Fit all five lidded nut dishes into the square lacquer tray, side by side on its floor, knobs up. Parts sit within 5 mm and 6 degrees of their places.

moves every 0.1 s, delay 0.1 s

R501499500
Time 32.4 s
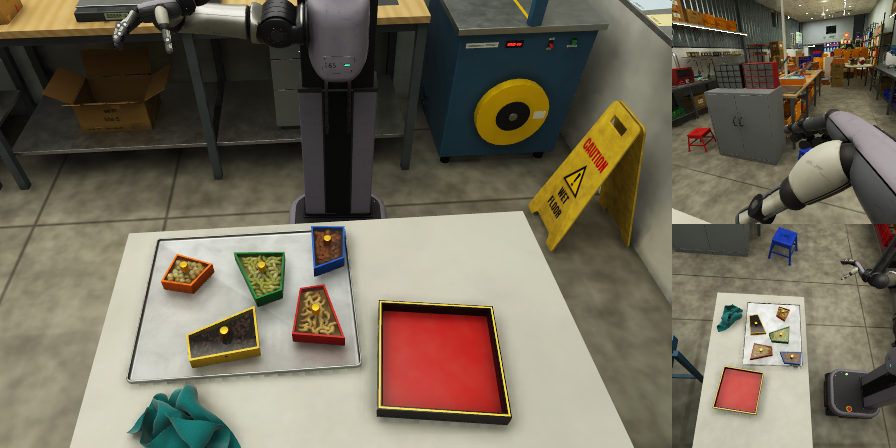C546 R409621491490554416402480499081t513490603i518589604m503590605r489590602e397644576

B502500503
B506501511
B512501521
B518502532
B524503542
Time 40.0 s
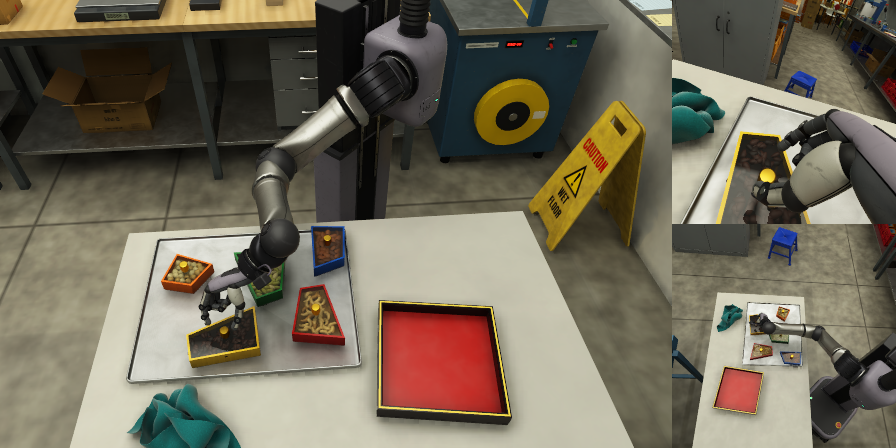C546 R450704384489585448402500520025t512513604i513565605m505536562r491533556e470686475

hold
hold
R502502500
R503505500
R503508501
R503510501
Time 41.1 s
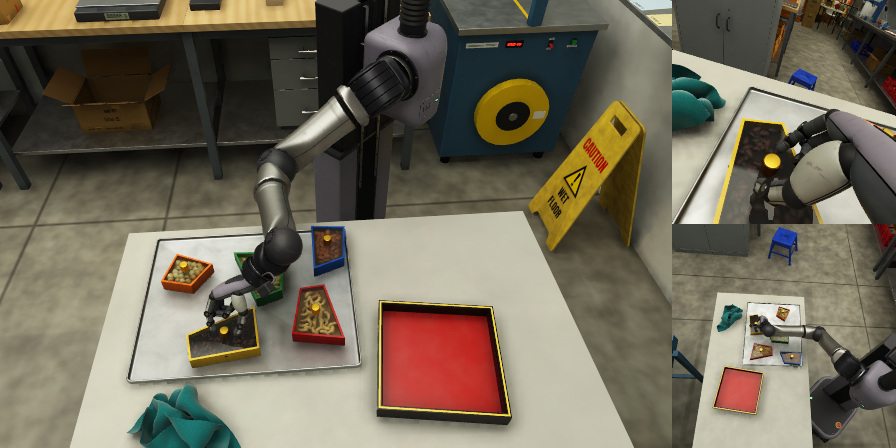C546 R451710384489585448402500520019t513518604i513562605m505536562r491533556e470688476

Rt500504500i500496500
Rt500504500i500496500
Rt500504500i500496500
Rt500504500i500496500
Rt500504500i500496500
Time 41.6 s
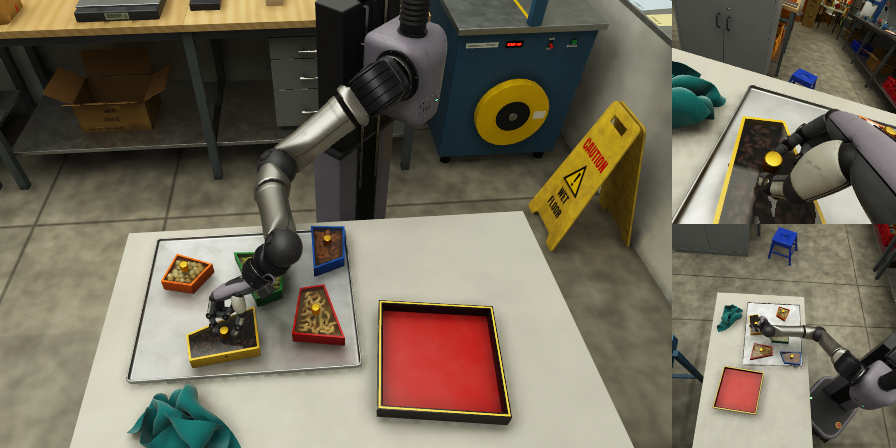C546 R451711384489585448402500520011t513523604i513556605m505536562r491533556e470688476

Rt500504500i500496500
Rt500504500i500496500
Rt500502500i499500500
Rt500504499i500495499
Rt500508497i501490497m500500498r500500498
R501498501t501512496i502487496m500500497
R501491501r500500497
R501482500t501512496i502487495m500500497
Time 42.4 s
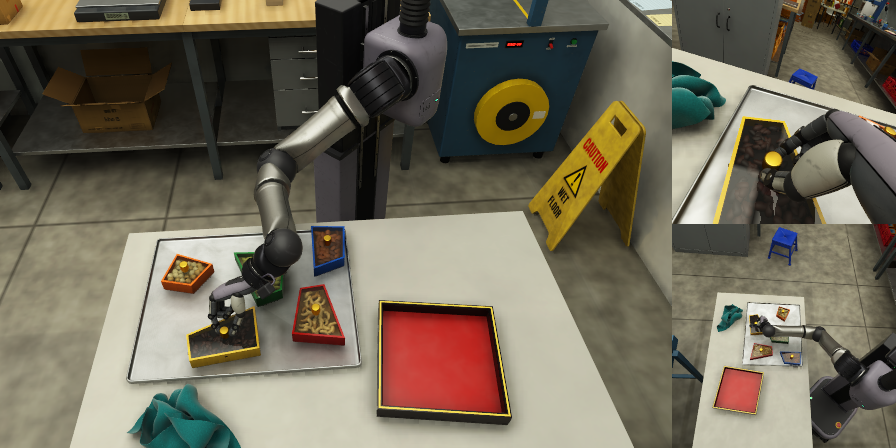C546 R450711384489585448402500520005t512527604i513552605m505536560r491534554e470688476

R504468500500499500500i502487496r500500498e500494494
R510460501500497500500m500500497r500500498
R527461501500492501500t502513496i502488496r500500498
R544469501500487501500
R557481501500483500500m500500498r500501498
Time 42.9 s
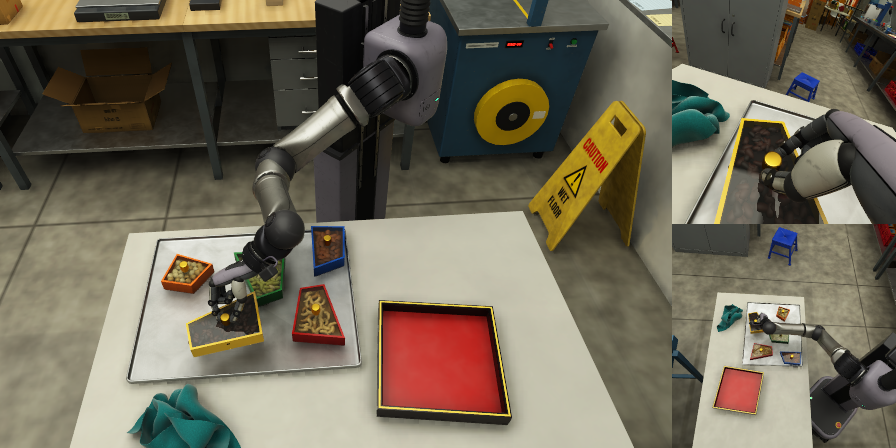C546 R454698384491585448401500516005t512527604i513552605m505537556r491534551e470685474

R562491501500481500500
R563496500500480500500e503503496
R563498500500480500500m500501498r500501498
R563499499500479499500
R563499499500479499500
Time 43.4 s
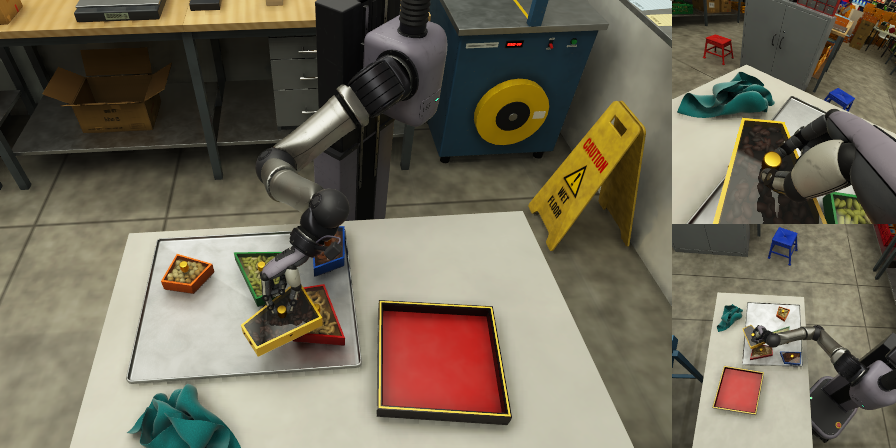C546 R482693384506585447401499487005t512527604i513552605m505537554r491535548e470685472

R562499500500480499500
R562499500500480500500
R562499500500480500500e508492482
R562498500500480500500e509491480
R562497500500480499500
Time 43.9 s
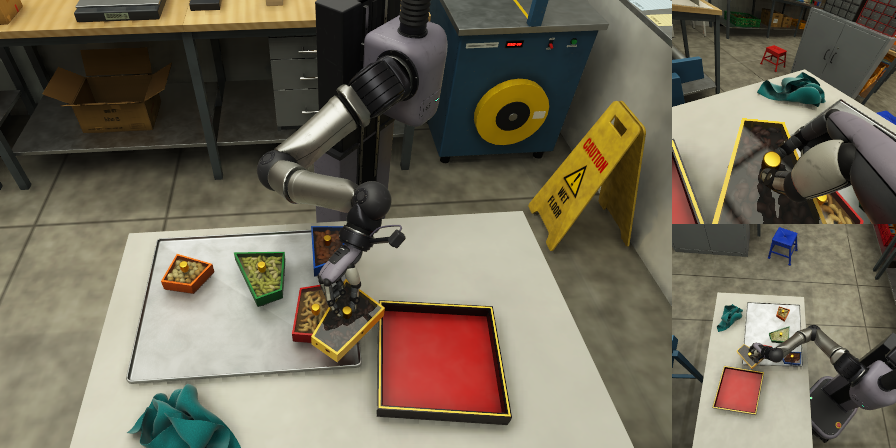C546 R510694383523585452410499456005t512527604i513552605m505538553r491535547e472682466

R562498500500479500500
R563499500500479500500
R563499500500480500500
R562499500501480499500
R560499499501481499500
